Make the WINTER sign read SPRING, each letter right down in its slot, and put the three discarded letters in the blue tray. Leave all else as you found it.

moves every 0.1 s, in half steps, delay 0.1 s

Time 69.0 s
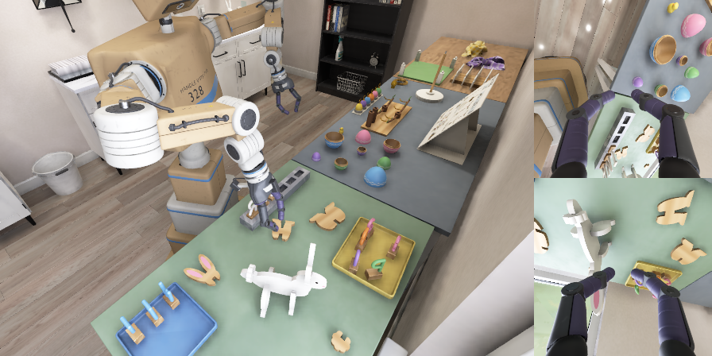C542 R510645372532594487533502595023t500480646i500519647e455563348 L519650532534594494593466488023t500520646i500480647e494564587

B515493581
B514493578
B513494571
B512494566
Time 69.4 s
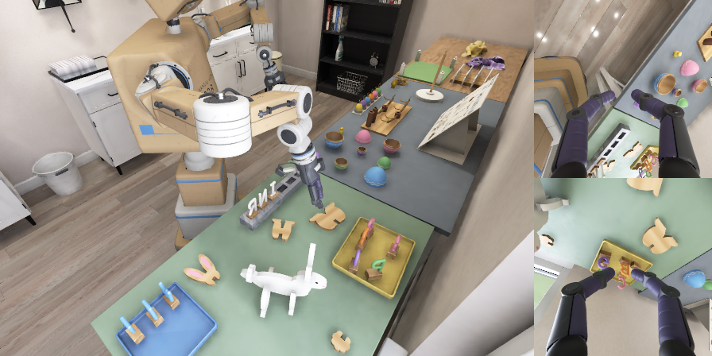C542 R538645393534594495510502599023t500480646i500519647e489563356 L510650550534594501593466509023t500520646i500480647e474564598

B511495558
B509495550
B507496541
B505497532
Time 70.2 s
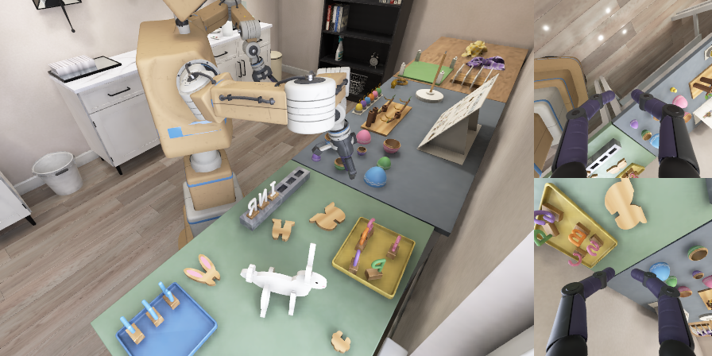C542 R560645417534594502489502599023t500480646i500519647e516563369 L498650565533594509589466529023t500520646i500480647e455564603

R498498496
R504504482
R509514460500498502500
R521526426500498504500
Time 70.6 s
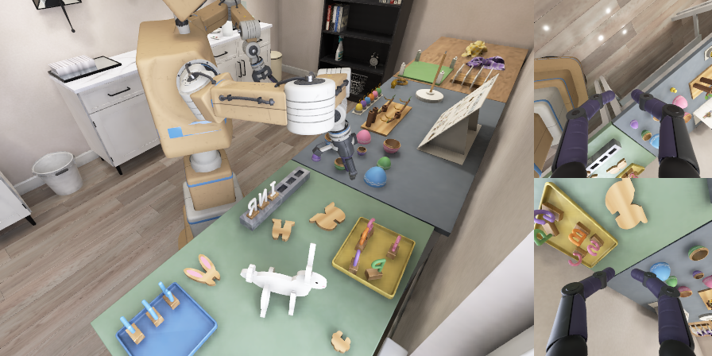C542 R560646415534594502489502599023t500480646i500519647e514565366 L498650565533594509589466529023t500520646i500480647e455564603

R528538396500496506500
R534544377500496508500
R534548371500494508500
R536548369500494508500e484518482
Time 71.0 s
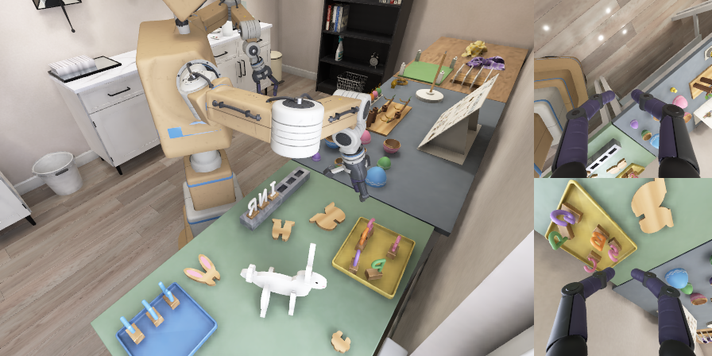C542 R567654393529596503486501599023t500480646i500519647e507571357 L498650565533594509589466529023t500520646i500480647e455564603

R536546371498494508500
R534544383498494506500
R528544400498496504500
R521536432
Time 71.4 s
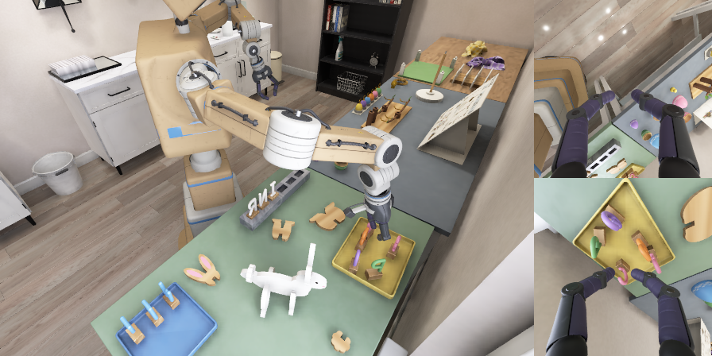C542 R574665367522597505481499598023t500480646i500519647e509575358 L499650565533594509589466529023t500520646i500480647e455564603

R511528462
R504514484
R500502496
R496496502500500500500
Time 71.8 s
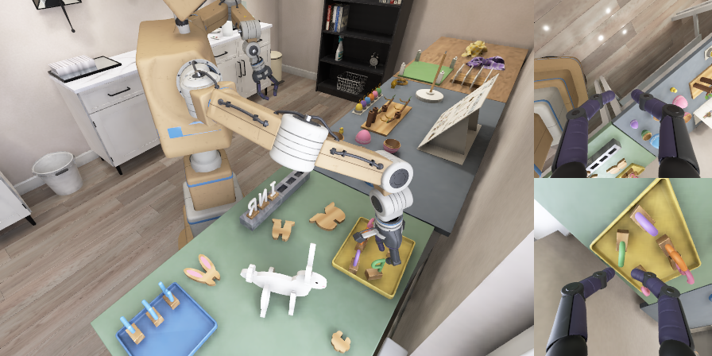C542 R576671359522597504481500598023t500480646i500519647e510578360 L498650565533594509589466529023t500520646i500480647e455564603

hold
R498496502
hold
hold
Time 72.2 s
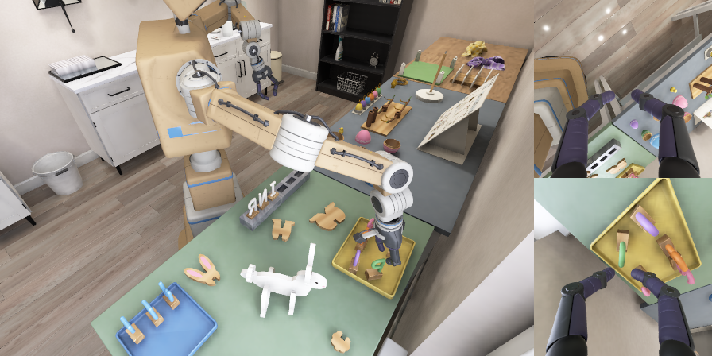C542 R576671359522598505481500598023t500480646i500519647e511578360 L498650565533594509589466529023t500520646i500480647e455564603

hold
hold
hold
R498496504
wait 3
R498510498500504500500
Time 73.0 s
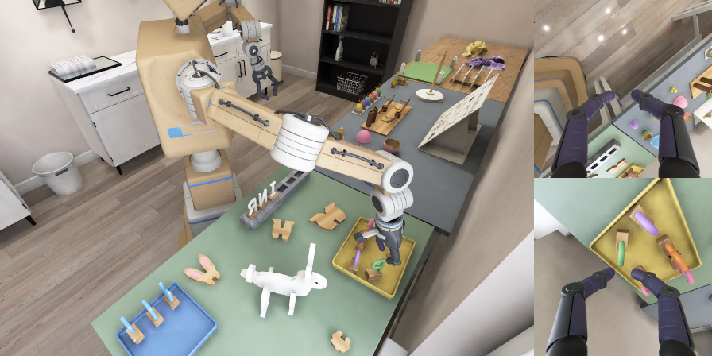C542 R576671359522598505481500598023t500480646i500519647e511578360 L498650565533594509589466529023t500520646i500480647e455564603

R498522496500510500500
R498526498
R496524500
R496512500
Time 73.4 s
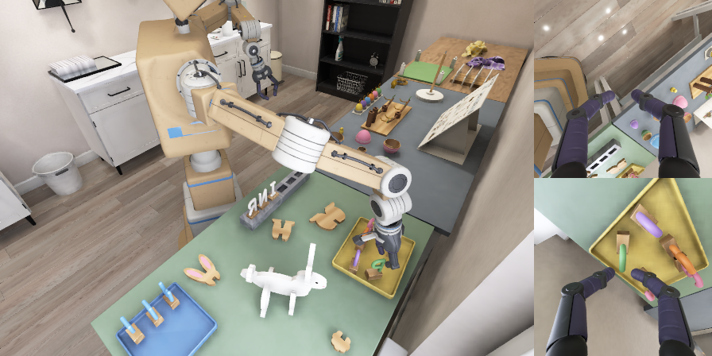C542 R576676359522598504485499599023t500480646i500519647e512581362 L499650565533594509589466529023t500520646i500480647e455564603

R496502500
hold
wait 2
Rt500505500i500495500
hold
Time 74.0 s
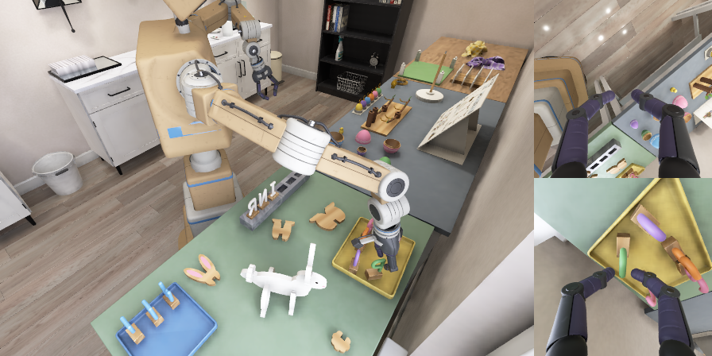C542 R576677359522598504485500599022t500481646i500519647e512581362 L498650565533594509589466529023t500520646i500480647e455564603

Ri500495500
Rt500505500i500495500
Ri500495500
Rt500505500i500495500
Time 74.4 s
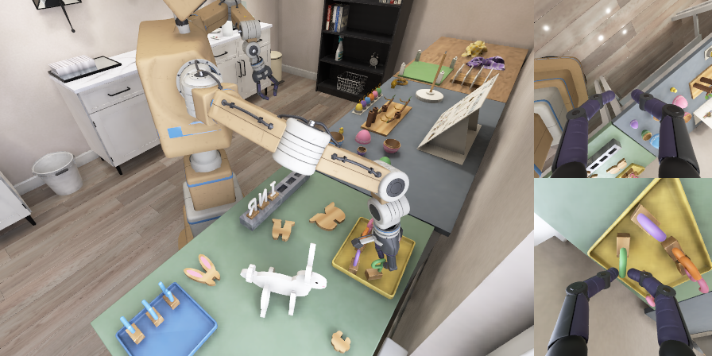C542 R576677359522598504485500599009t500487646i500513647e512581362 L498650565533594509589466529023t500520646i500480647e455564603

Rt500505500i500494500
Rt500502499i500496498
Rt500504498i500492496
hold
R498490502t500507498i500491497
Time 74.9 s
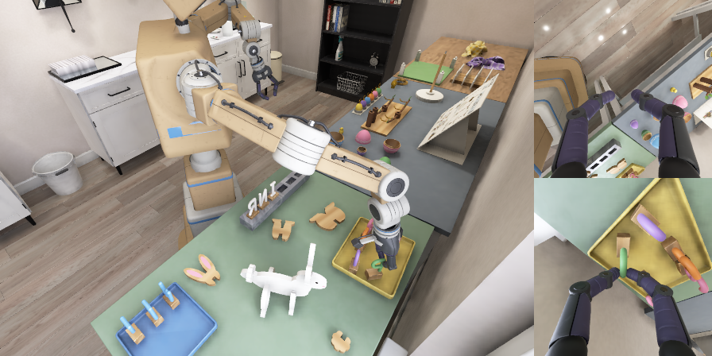C542 R576677359522598504485500599006t500488646i500511647e512581362 L498650565533594509589466529023t500520646i500480647e455564603

R496476502
R496454502
R496434500
R498414502
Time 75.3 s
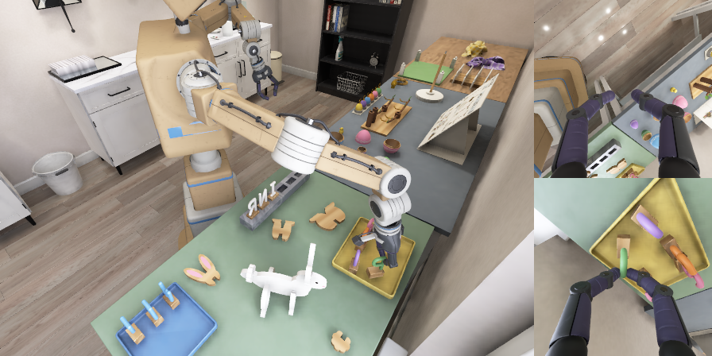C542 R576671359522597504485500599006t500489646i500511647e510577360 L499650565533594509589466529023t500520646i500480647e455564603

R496398502
R490396514498498500500
R479414530498494500500
R465440559500490500500
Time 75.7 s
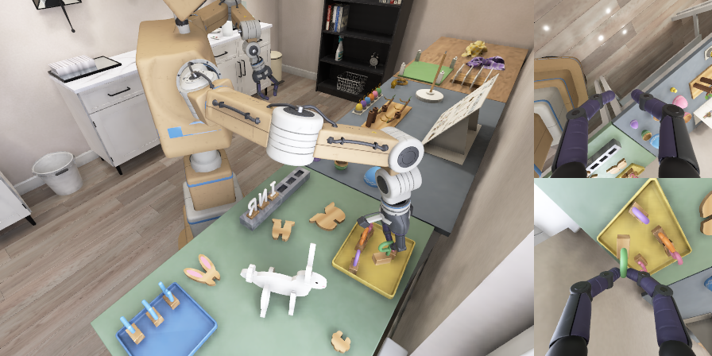C542 R576652360523597503484500599006t500489646i500511647e506570356 L498650565533594509589466529023t500520646i500480647e455564603

R447462587500484502500
R436480607500480500500
R430490615502478500500
R428496619502476500500
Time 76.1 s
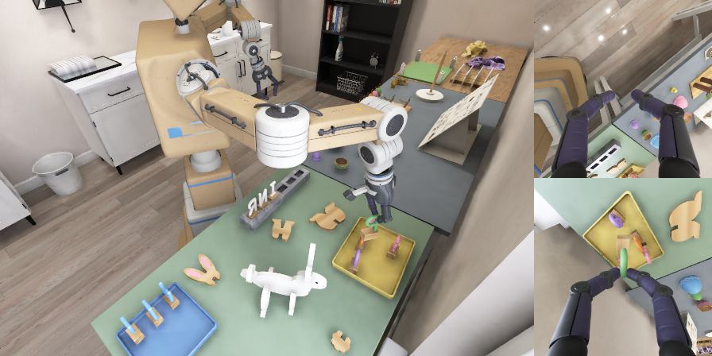C542 R565645378523597505473501596006t500489646i500511647e501569352 L498650565533594509589466529023t500520646i500480647e455564603

R428498619502474502500e514490514
R428498621502472502500e524486522
R428498619504472502500e531482529
R428498619504470500500
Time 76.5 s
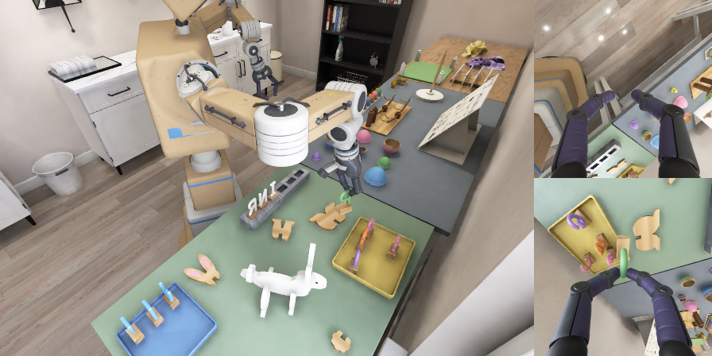C542 R552645402523597509456501590006t500489646i500511647e505567356 L498650565533594509589466529023t500520646i500480647e455564603

R428498621502470500500
R428498619502472502500
R426500619502472502500
R426500617504474502500e558478597
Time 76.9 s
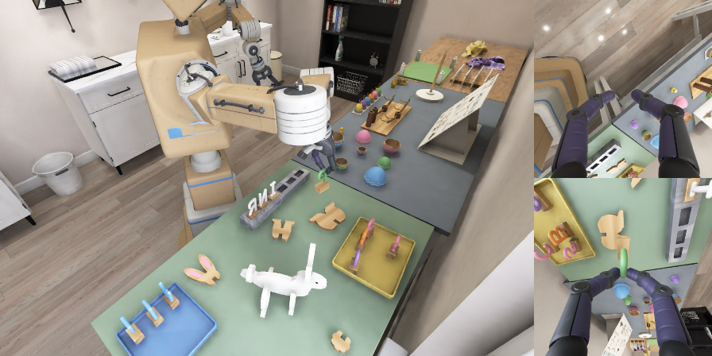C542 R538645427521597514439502579006t500489646i500511647e516563369 L498650565533594509589466529023t500520646i500480647e455564603

R426498621504476502500e556474615
R432502613502478502500e548482621
R434512605502482500500t500505498i500492497e538494627
R447524583502486500500i500491497e526510608
